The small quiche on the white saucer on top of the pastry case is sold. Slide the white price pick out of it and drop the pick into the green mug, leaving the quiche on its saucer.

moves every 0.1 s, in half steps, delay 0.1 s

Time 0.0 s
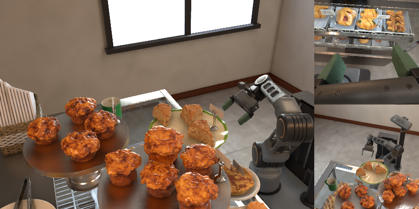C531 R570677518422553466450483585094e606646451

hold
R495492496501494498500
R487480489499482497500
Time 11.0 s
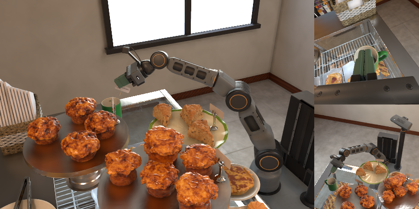C531 R449632515410542493492500600000e570643502

R453522483498500523500
R462532488498500516500
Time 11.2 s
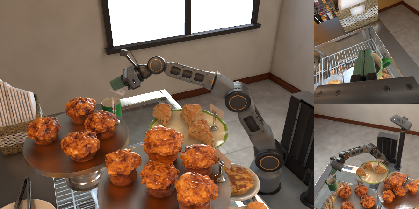C531 R444633513407535493492500600000e569644501

R474536495
R485536499
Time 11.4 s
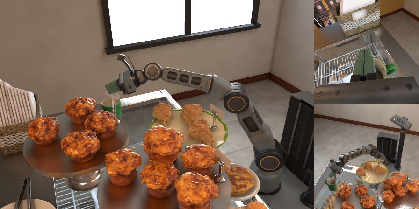C531 R440637512405530492492500600000e568644501

R492534499501500496500
R496532499501500490500
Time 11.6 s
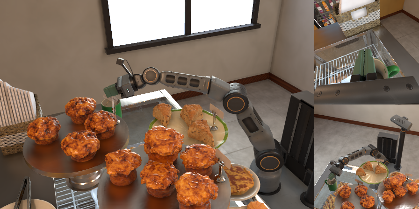C531 R439641512405530492492500600000e568644501

R496530499501500485500
R496530501500500483500
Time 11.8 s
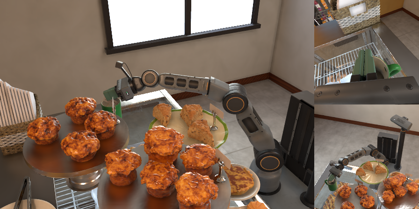C531 R439644512406534493492499600000e566645501

R496530501501500479500
R496528501502500477500
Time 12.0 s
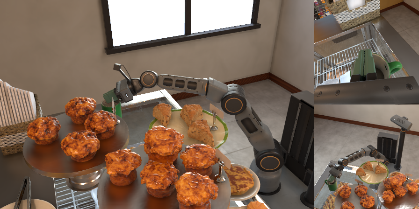C531 R438647512409540493492500600000e564646502

R496524501503502480500
R497514501502502488500
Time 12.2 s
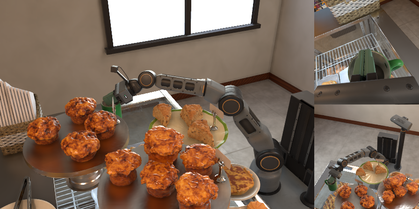C531 R437650512412547493492500600000e561648502

R500504500499500496500
hold
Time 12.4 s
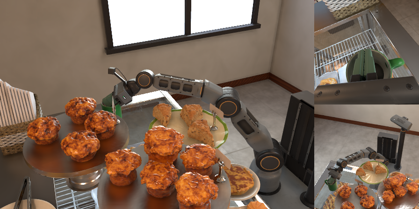C531 R437651512414550494493499600000e561649502

R500500500500500500500
hold
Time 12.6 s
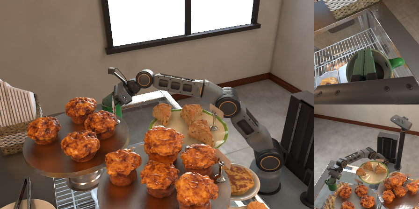C531 R437651512414550494492500600000e561649502

hold
R500498500500500500510
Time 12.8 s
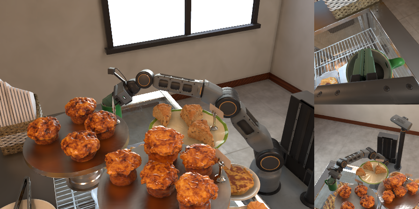C531 R437651512414550494493500600000e561649502

R500498500500500500509
R500500500
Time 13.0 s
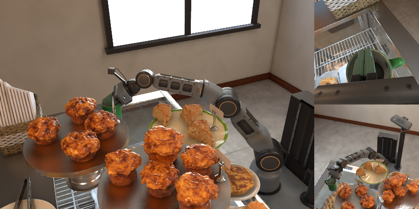C531 R437651512414550494493500600000e561649502

hold
hold
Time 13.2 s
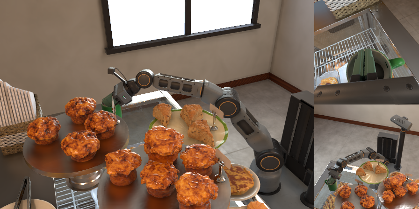C531 R437651512414551494493500600008e561649502

hold
R500498500
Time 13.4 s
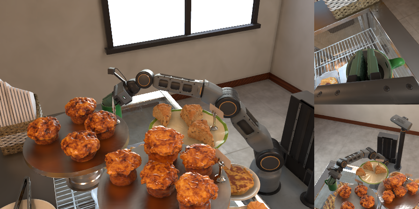C531 R437651512414550494493500600008e561649502

R504486499
R511474500
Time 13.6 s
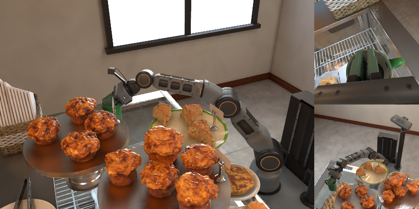C531 R437651512414550494493500600008e561649502

R521458501
R530446504500500500540
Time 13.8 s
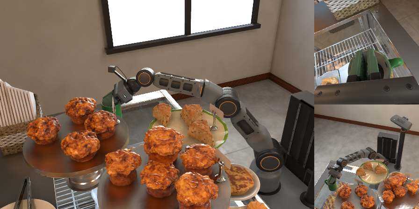C531 R439648511414551494493500600008e561649502

R541440504500500500540
R545442504500500500540
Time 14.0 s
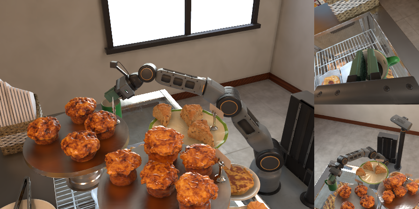C531 R442641512414550494493500600008e564647502

R538452501500500500540
R527466501500500500540
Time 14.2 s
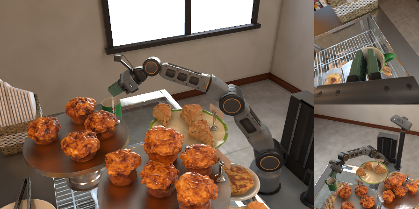C531 R447635512414550494493500600018e566645502

R513484500500500500540
R504494501500500500540
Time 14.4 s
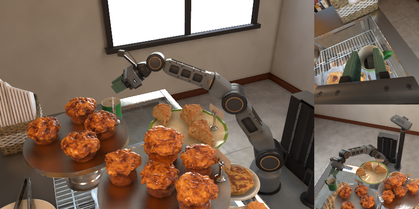C531 R449632512414550494493500600036e567645502

R500500500500500500540
R500502500500500500540
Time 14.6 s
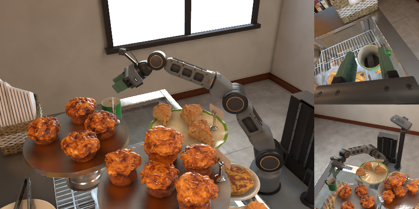C531 R450632512414550494493500600054e567645502

R500500500500500500536
hold
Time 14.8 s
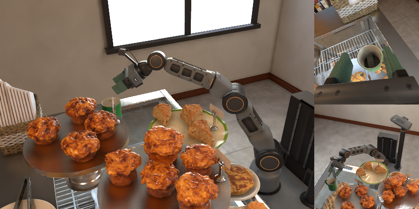C531 R450632512414550494493500600072e567644502

hold
hold
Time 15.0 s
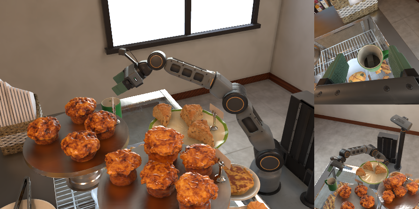C531 R450632512414550494493500600090e567645502

hold
hold
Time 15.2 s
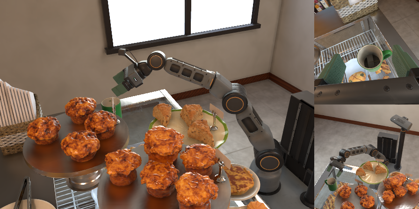C531 R450632512414550494493500600094e567645502

hold
hold
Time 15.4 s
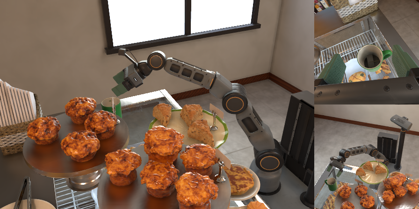C531 R450632513414550494493500600094e567645502

hold
hold
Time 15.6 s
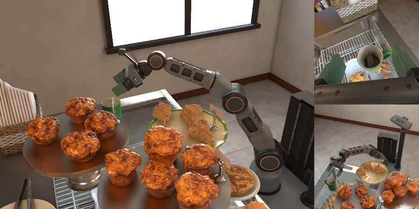C531 R450632512414550494493500600094e567645502

hold
hold
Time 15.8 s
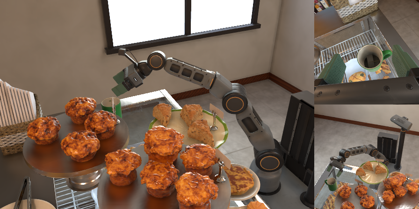C531 R450632512414550494493500600094e567645502

done
